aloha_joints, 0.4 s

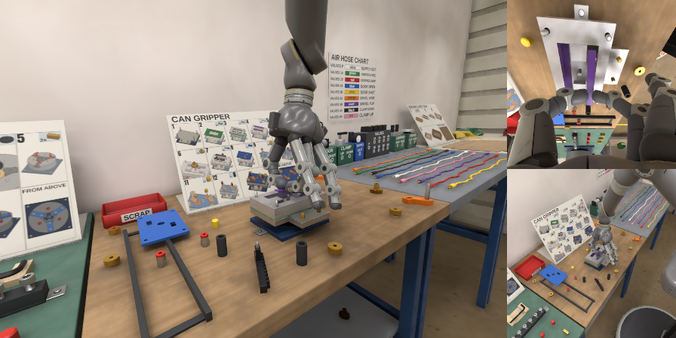R joints -29 43 -36 117 43 54 115, 521 54 89, -5 24 -97, -100 -6 4, 5, tips 0 -17 158, 30 100 173, 0 11 160, -30 110 169. Torso joints 880. Base. Camera 153 340 241, 85 -48 -22, -50 -86 -6
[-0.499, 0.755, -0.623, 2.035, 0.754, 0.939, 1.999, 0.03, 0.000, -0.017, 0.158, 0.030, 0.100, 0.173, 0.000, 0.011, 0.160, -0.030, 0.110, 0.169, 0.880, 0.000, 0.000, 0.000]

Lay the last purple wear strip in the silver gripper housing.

[-0.490, 0.771, -0.610, 2.034, 0.777, 0.925, 1.986, 0.00, 0.000, -0.013, 0.156, 0.030, 0.100, 0.173, 0.000, 0.006, 0.158, -0.030, 0.111, 0.168, 0.880, 0.000, 0.000, 0.000]
